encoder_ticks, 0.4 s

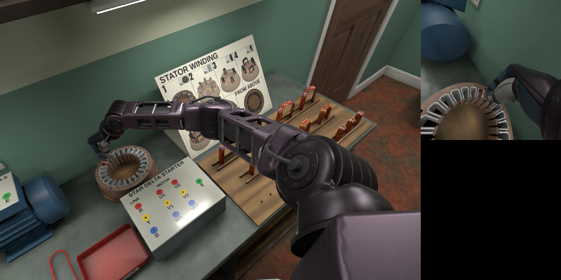R joints 38 59 -32 64 62 -49 19, 557 -477 86, 7 16 -99, 93 -38 1, 0, tips 12 34 104, 14 42 105, 5 36 61, -8 34 54, -18 33 49. Torso joints 695. Base. Camera 210 4 674, 1 -67 -74, -100 3 -4
2477,2716,1680,2772,2756,1491,2260,0,12,34,104,14,42,105,5,36,61,-8,34,54,-18,33,49,695,0,0,2048

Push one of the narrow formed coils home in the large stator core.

2473,2708,1678,2759,2757,1500,2252,0,15,49,98,17,27,98,5,36,56,-8,34,50,-17,33,45,694,0,0,2048
